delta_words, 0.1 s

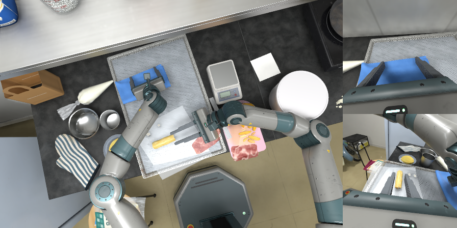R 11 861 -7, -80 50 -34, -40 0 92, 33. L -139 942 287, -28 72 64, 92 0 40, 110. Camera 965, -1 99 11, 100 1 0

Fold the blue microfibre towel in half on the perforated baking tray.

R right 0 L right 8 down 1 away 3 tipaway 0 open 1
